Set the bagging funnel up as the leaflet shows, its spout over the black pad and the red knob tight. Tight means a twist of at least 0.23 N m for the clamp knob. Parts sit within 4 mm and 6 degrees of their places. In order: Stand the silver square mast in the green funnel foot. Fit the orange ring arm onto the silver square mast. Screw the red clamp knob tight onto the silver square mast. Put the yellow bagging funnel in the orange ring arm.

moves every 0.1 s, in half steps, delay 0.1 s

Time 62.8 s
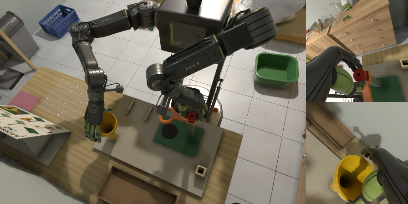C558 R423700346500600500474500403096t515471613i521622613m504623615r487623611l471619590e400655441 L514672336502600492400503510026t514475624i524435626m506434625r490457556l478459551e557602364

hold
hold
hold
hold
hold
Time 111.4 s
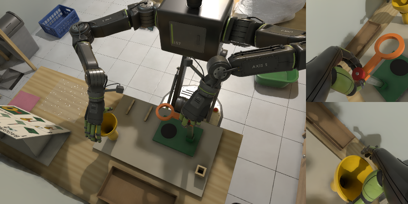C558 R423700346500600500474500403096t515471613i521622613m504623614r487623611l471619590e400655441 L513676335500600500571500571024t516472623i523433625m506432625r490459563l479461557e607620357

L501496503500568500500t500473490r500500497l500500498
L501496503499566502500t496472489m501513495r500500497l500500498
L501496503499544502500e505518494
L498496504t490471489m501510496r499499497l500499498
hold
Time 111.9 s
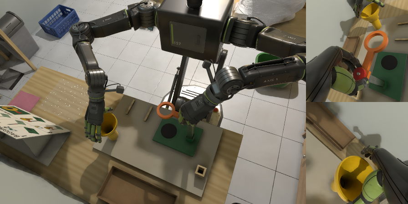C558 R424700346500600500474500403096t515471613i521622613m504623614r487623611l471619590e400655440 L513676335500600501596500529023t525474624i523434625m506437624r491459559l479460554e612628355

Lt488471489l500499498
L500498504500504500500
L498498504500518500500r500499499l500499499
L497496505498528499500
L497496505498522499500
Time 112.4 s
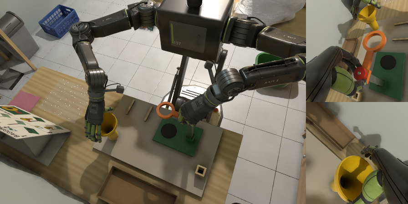C558 R424700346500600500474500403096t515471613i521622613m504623614r487623611l471619590e400654441 L513676335500600500597500523023t518473624i523433625m506438624r490459557l478459551e612629354

Lt493471489m500508497r500499499
hold
hold
L498498504500500500500
hold
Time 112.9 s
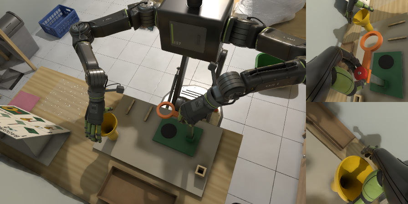C558 R424700346500600500474500403096t515471613i521622613m504623614r487623611l471619590e400654441 L513676335500600500599500515023t518474624i523433625m506438624r490457556l478458551e611630354

Lt492471489
hold
Rt500505503i500495504m500495504r500494504l501496504 Lt496482495i500511497m500505498
L499496506500504500500t499497500i500502500m500501500
Ri500495504m500495504r500494504l501496504 L498496508500506500500t500502500i500498500m500498500
Ri500494504m500495503r500495503l500495504 Lt500503500i499496500m500496500
Rt500501501i500494504m500495504r500495503l500495504 Lt499506499i500492500m500489500r500501501l500501501
